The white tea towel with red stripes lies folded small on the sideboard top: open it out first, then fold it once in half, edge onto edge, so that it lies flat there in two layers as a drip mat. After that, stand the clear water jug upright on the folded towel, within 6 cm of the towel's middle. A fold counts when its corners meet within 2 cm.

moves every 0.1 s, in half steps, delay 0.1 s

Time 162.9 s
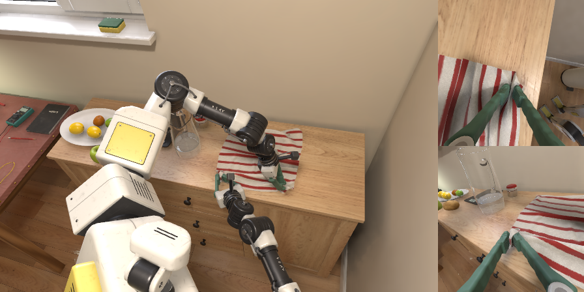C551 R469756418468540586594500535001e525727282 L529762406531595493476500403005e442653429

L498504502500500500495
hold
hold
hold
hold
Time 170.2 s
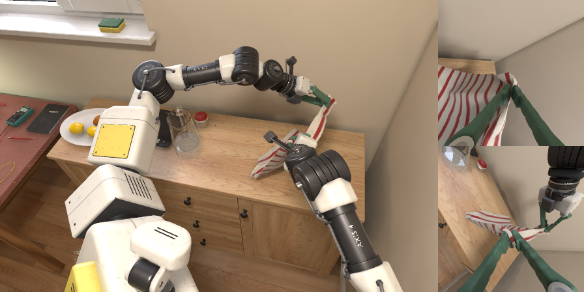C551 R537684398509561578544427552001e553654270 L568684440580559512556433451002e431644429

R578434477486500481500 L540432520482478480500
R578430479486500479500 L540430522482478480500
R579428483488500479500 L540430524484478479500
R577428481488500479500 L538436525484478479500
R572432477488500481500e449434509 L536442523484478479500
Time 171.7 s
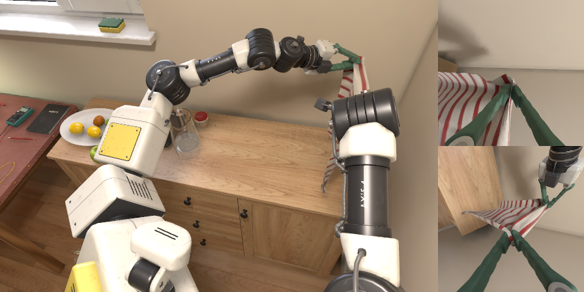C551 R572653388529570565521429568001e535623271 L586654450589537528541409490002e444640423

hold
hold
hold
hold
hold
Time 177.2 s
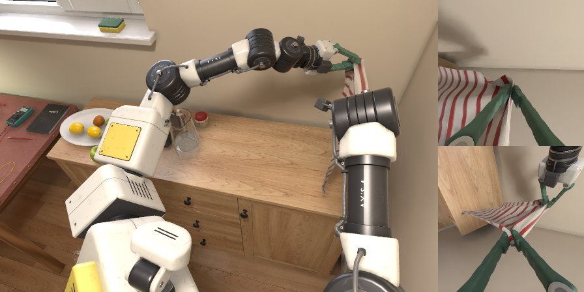C551 R572653389529570565521429568001e535623271 L586654450589537528541409490002e444640423

hold
hold
hold
hold
hold
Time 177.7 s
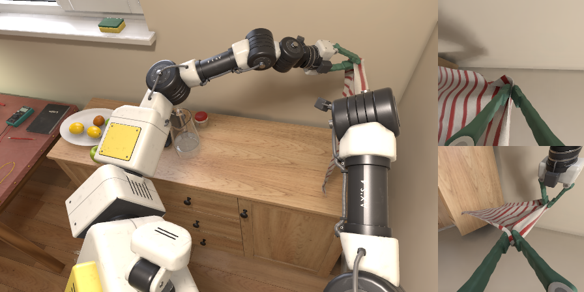C551 R572653389529570565521429568001e535623271 L586654450589537528541409490002e444640423

hold
hold
hold
hold
hold
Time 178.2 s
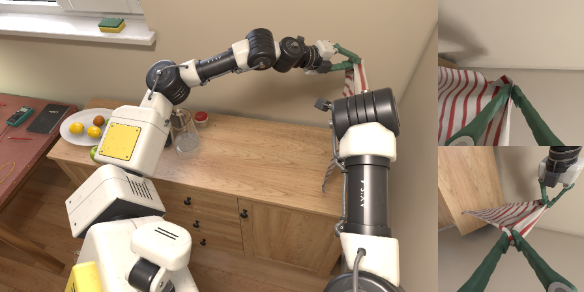C551 R572653389529570565521429568001e535623271 L586654450589537528541409490002e444640423

hold
hold
hold
hold
hold
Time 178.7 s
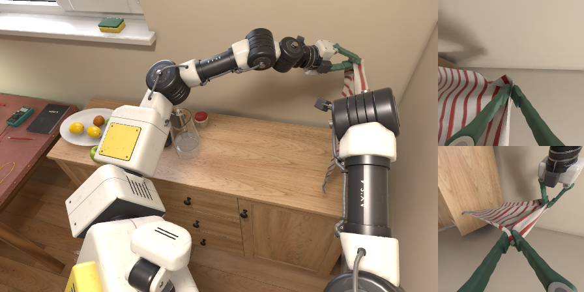C551 R572653389529570565521429568001e535623271 L586654450589537528541409490002e444640423

hold
hold
hold
hold
hold
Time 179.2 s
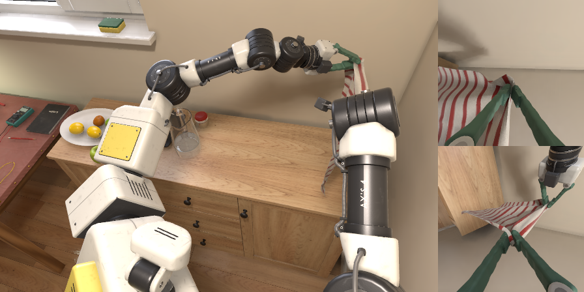C551 R572653389529570565521429568001e535623271 L586654450589537528541409490002e444640423

hold
hold
hold
hold
hold
hold
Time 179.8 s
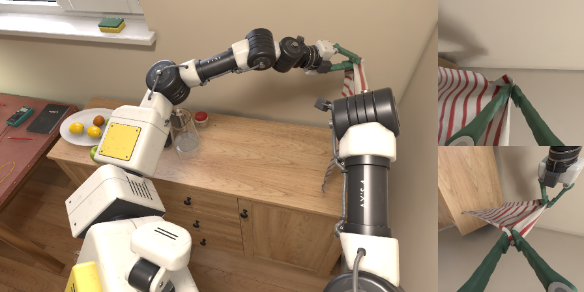C551 R572653389529570565521429568001e535623271 L586654450589537528541409490002e444640423

hold
hold
hold
hold
hold
hold
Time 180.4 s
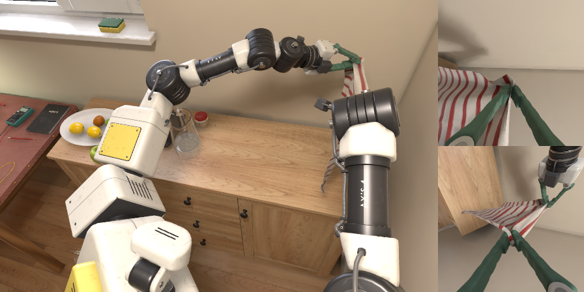C551 R572653389529570565521429568001e535623271 L586654450589537528541409491002e444640423

hold
hold
hold
hold
hold
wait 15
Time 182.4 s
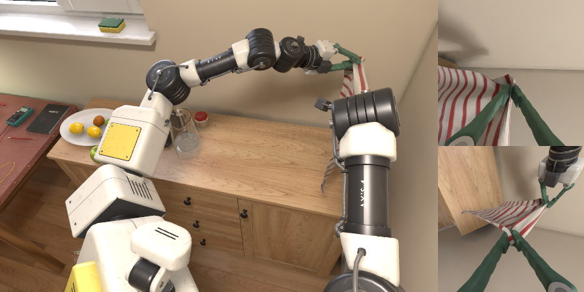C551 R572653389529570565521429568001e535623271 L586654450589537528541409490002e444640423

hold
hold
hold
hold
hold
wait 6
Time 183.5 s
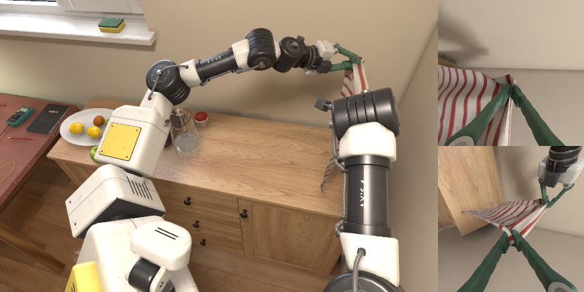C551 R572653389529570565521429568001e535623271 L586654450589537528541409490002e444640423

hold
hold
hold
hold
hold
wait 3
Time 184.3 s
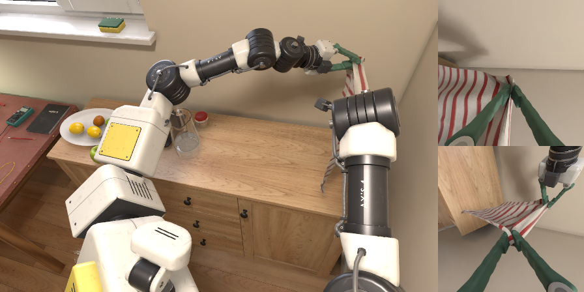C551 R572653389529570565521429568001e535623271 L586654450589537528541409490002e444640423

hold
hold
hold
hold
hold
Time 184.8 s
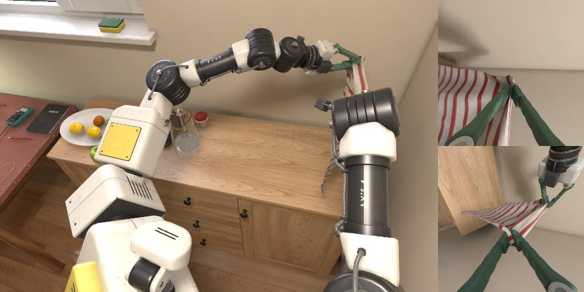C551 R572653389529570565521429568001e535623271 L586654450589537528541409490002e444640423

hold
hold
hold
hold
hold
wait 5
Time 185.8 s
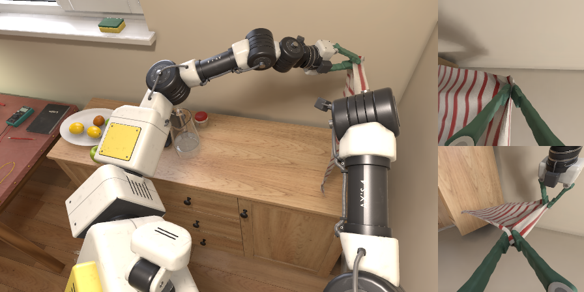C551 R572653389529570565521429568001e535623271 L586654450589537528541409490002e444640423

hold
hold
hold
hold
hold
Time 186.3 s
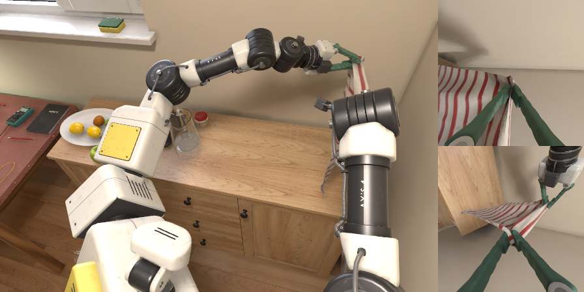C551 R572653389529570565521429568001e535623271 L586654450589537528541409490002e444640423

hold
hold
hold
hold
hold
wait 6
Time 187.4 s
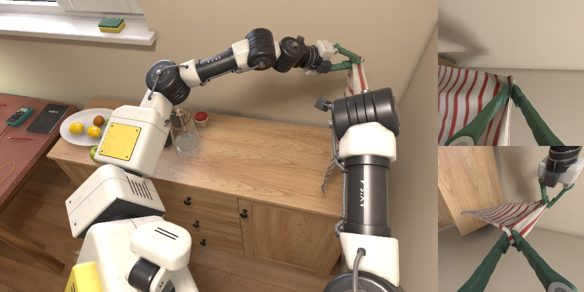C551 R572653389529570565521429568001e535623271 L586654450589537528541409491002e444640423

hold
hold
hold
hold
hold
hold
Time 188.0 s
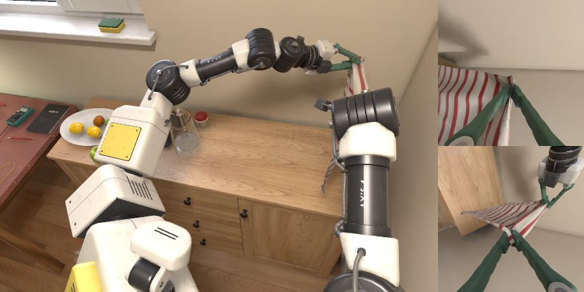C551 R572653389529570565521429568001e535623271 L586654450589537528541409491002e444640423

hold
hold
hold
hold
hold
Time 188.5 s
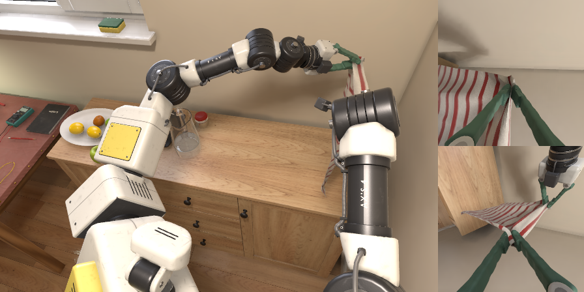C551 R572653389529570565521429568001e535623271 L586654450589537528541409490002e444640423

hold
hold
hold
hold
hold
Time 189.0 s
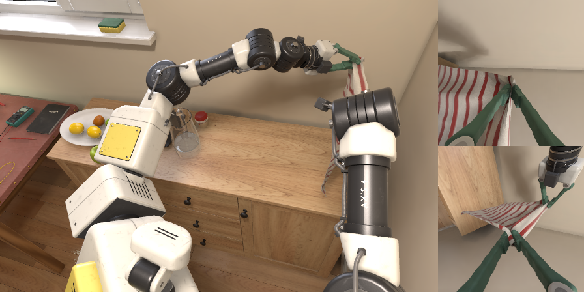C551 R572653389529570565521429568001e535623271 L586654450589537528541409490002e444640423

hold
hold
R498514498 L498520500500500502500
R498530498 L498540500
R498540498502498500500 L496558500502500504500e495528514
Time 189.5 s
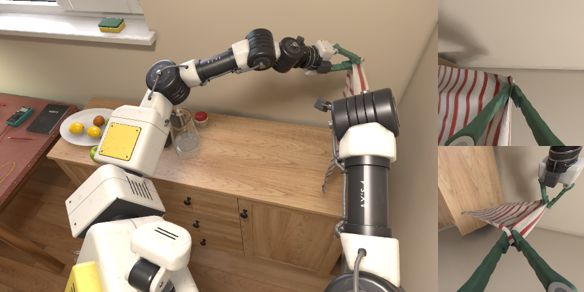C551 R572654388529571565521429568001e536623271 L586656450588537528541409490002e444640424

R494546501502496500500 L492566501503500506500
R480546504504494500500 L480566506505498508500
R461542510506494499500 L465558509505498512500
R441540511508492501500 L447552513508498517500
R429544514510490501500 L435548516510498521500
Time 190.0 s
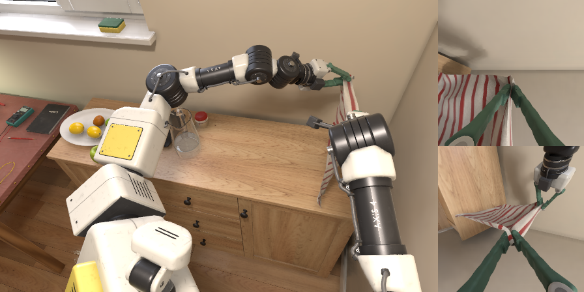C551 R567666389527568568518427566001e546630266 L582673451586542530547413488002e440646427

R427554519510488501500 L433552518508498523500
R428560523512488503500 L436560520508498523500e471504511
R426566523512490503500 L436568522508500523500e473512512
R424568523512490503500 L436570522508500523500
R426568525510488503500 L434570520508500523500
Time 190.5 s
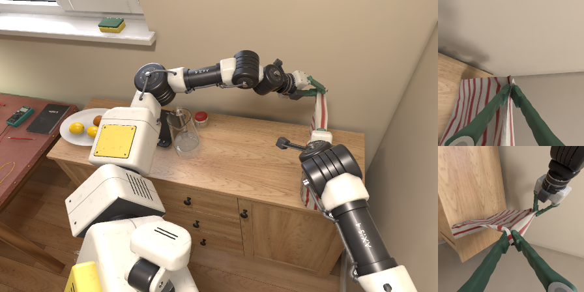C551 R547681395519561577513421559001e553641265 L563688456575555536564425481002e430647431

R428566527510490503500 L433570518508500523500
R428566525512490505500 L433572518508502523500
R426568523512490505500 L432570520506502524500
R426568521511492507500 L432570522504502524500e475514508
R424570521511494509500 L434568520504502522500e479522510
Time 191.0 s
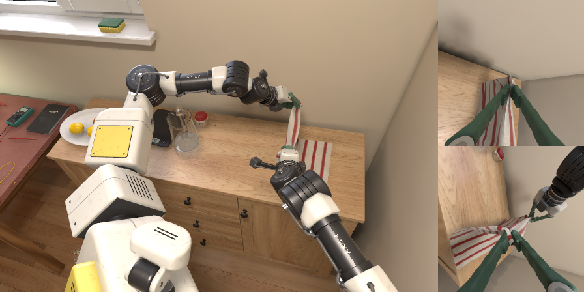C551 R527700401510553584511415552001e555657270 L545708461563567540578442476002e422649433

R426570521511494511500 L434566520504502520500
R428568521509494513500 L433564518502502520500
R426564521509494513500 L435564518500502520500
R424564521509496515500 L435564518500502520500
R424568523510496517500 L435568518498502520500
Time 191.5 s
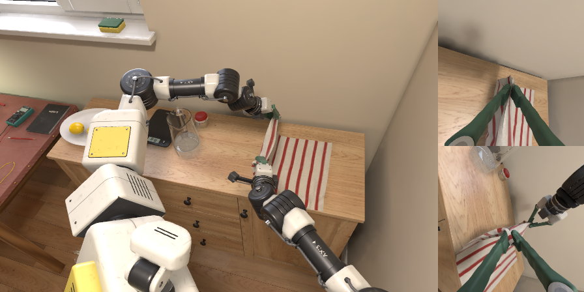C551 R506719407500546589517413545001e552675277 L526726467550577540587458473002e415654435

R426570525510496517500e472594519 L437568516498504518500
R430568524510496517500e463624511 L437566516498504518500
R430566522510498517500e454630506 L437564518498502518500
R434562520510498517500e452604506 L440562520498502518500
R433560518509498515500e453574508 L442558519497502516500
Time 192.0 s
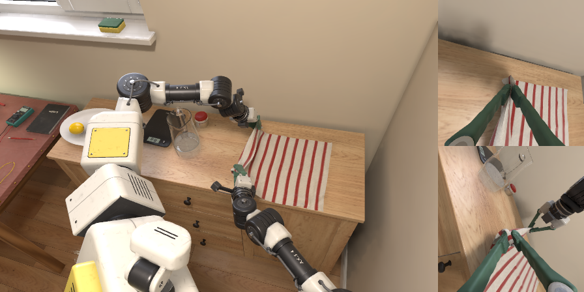C551 R486738414490538592531413539001e542703281 L509745471536585537592474471002e410659437

R441550517507498513500e455552512 L447544517497502514500
R447542515505498512500e459540512 L453534512497500512500
R455534512503498510500e463538507 L461528510497498510500
R465528509503498508500 L469522511497498508500
R480516504 L482514506
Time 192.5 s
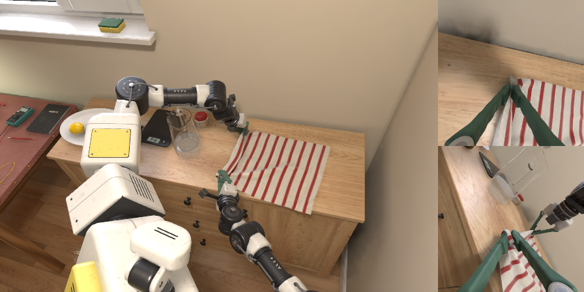C551 R470751418484532594540416535001e530718284 L495757475526590535594484470002e407662437

R494504501 L494504501
hold
R500500500
hold
hold
hold
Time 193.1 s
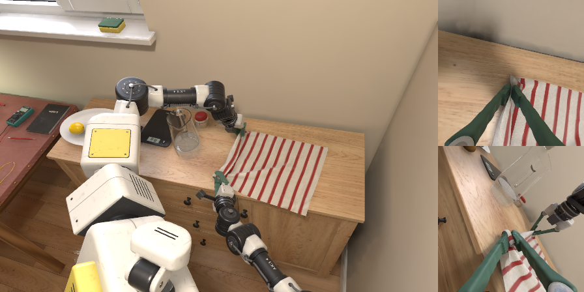C551 R468753419483531594542416535001e528720285 L492758476524591534595486471002e406663437

hold
hold
hold
hold
hold
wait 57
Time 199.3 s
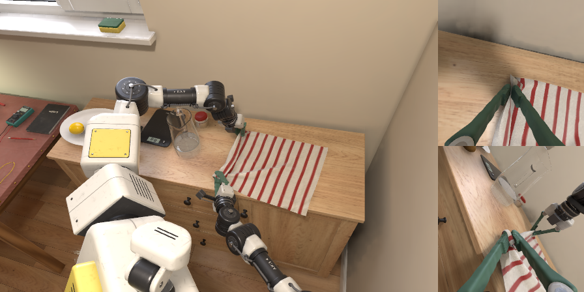C551 R468753419483531594542416535001e528720285 L492758476524591534595486471002e406663437

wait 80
R500500500500500500528 L500500500500500500540
L500500500500500500540
L500500500500500500540
L500500500500500500540
L500500500500500500535
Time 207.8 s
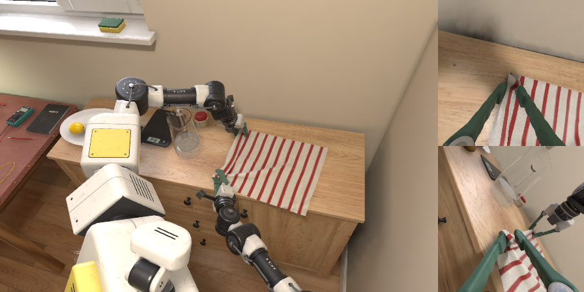C551 R468753419483531594542416535023e528720285 L492758476524591534595486471033e406663437

hold
hold
hold
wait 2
R500500498 L500504504494500505500
R498500498500498500500 L501508508491500511500
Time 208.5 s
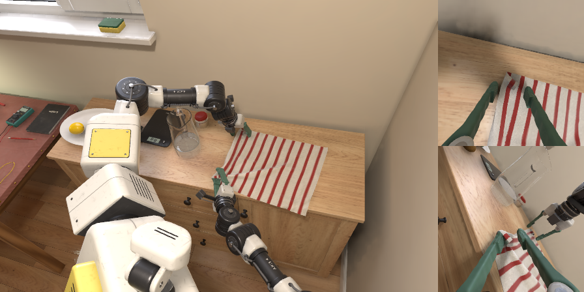C551 R468753419483531594542416535030e528720285 L492758476524591533595486471061e406663437

R496500498500494500500 L501514510487500517500
R494500499500492502500 L499514510486498519503
R486494497502488504500 L483508510491498515503
R478490498505484506500 L467502509497500506496
R470488499505482506500 L457498512
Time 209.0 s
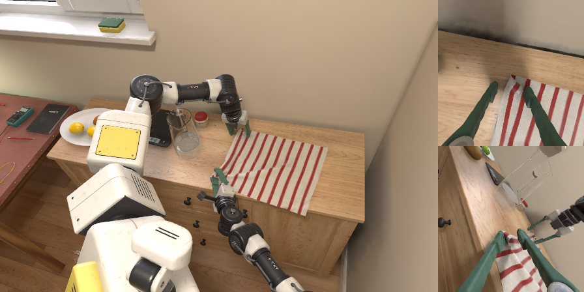C551 R465752418475529592540416537030e529719284 L490761479511596524596496473064e418661436

R468486499503480508500 L457498514500500500492e458512506
R470486497503480508500e498502500 L459498514e458510504
R474486496501482508503e498508500 L459494512
R479476494493488511500e500502502 L469476509
R483462493487494513506e502492502 L481458508
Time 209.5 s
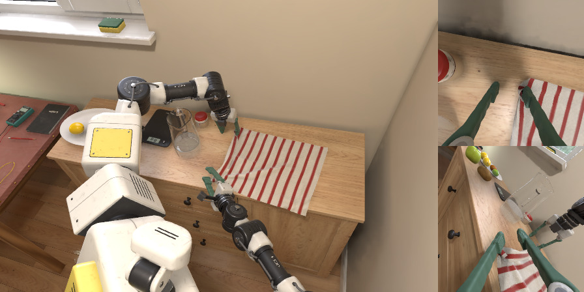C551 R457748418458525587540419543030e529719284 L479760482511597524596496473055e408662437

R488464495485496511500e501488506 L488456503
R492472497487498509500e497494506 L492462501
R496486498e496500502 L496478500
R498496500e498500500
Re498500502
